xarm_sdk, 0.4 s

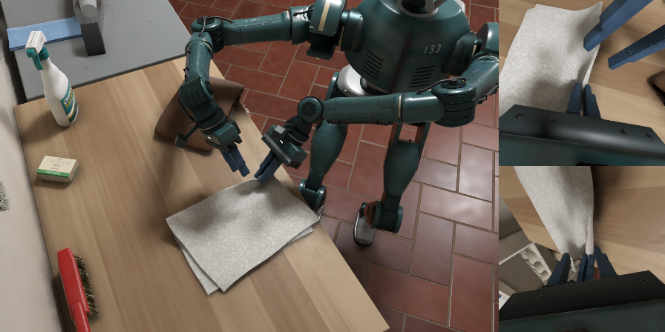R 506 -303 86, 22 56 -80, -50 -64 -58, 44. L 479 -253 40, 59 -39 -71, -62 -78 -8, 6. Camera 1099 -91 940, -57 -18 -80, -32 95 2
right.set_servo_cartesian([505.6, -303.3, 85.5, -143.8, 8.2, -32.2])
right.set_gripper_position(343)
left.set_servo_cartesian([478.8, -253.2, 39.9, -173.4, -44.4, -43.2])
left.set_gripper_position(49)

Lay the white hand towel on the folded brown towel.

right.set_servo_cartesian([507.8, -295.2, 66.7, -143.9, 8.2, -32.2])
right.set_gripper_position(304)
left.set_servo_cartesian([478.7, -253.2, 39.9, -173.2, -44.4, -43.3])
left.set_gripper_position(35)
